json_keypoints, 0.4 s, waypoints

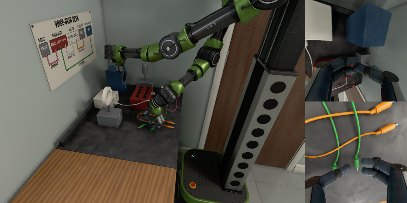R 450 180 26, 3 6 -100, -90 44 0, 20, tips 0 -19 129, 12 18 130, -12 18 130. L 706 -104 221, 2 -47 -88, -1 -88 47, 0, tips 0 4 128, 12 -3 130, -12 -3 130. Base. Camera 329 951 688, 14 -83 -54, -98 -18 2
{"right": {"points": [446.7, 172.8, 145.6, 468.3, 171.6, 25.9, 432.1, 189.2, 25.9], "thumb": [0.0, -19.0, 129.0], "index": [11.5, 18.4, 130.1], "middle": [-11.5, 18.3, 130.3]}, "left": {"points": [703.8, -47.3, 326.8, 705.7, -112.5, 225.6, 705.9, -94.9, 216.2], "thumb": [0.0, 3.7, 128.2], "index": [11.5, -3.4, 130.4], "middle": [-11.5, -3.2, 130.0]}, "base": [0.0, 0.0, 0.000]}

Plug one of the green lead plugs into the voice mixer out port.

{"right": {"points": [446.1, 172.4, 115.9, 466.3, 172.1, -3.9, 433.2, 188.1, -3.8], "thumb": [0.0, -17.0, 129.0], "index": [11.5, 17.1, 130.1], "middle": [-11.5, 17.1, 130.3]}, "left": {"points": [703.8, -47.4, 326.9, 705.6, -112.6, 225.7, 705.9, -94.9, 216.3], "thumb": [0.0, 1.5, 127.3], "index": [11.5, -0.8, 129.4], "middle": [-11.5, -1.4, 129.0]}, "base": [-0.1, 0.0, 0.000]}
